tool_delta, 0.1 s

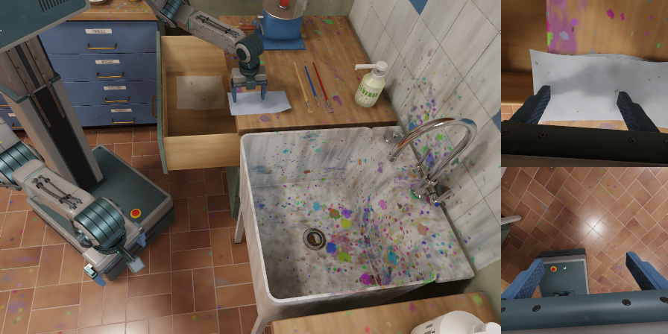R -217 832 292, 0 100 0, -59 0 -81, 110. L 84 906 929, 8 100 1, 98 -8 15, 90. Camera 1795, 8 82 57, 100 -10 0

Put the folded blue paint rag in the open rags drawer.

R498501499500500500500 L500452491475500500497
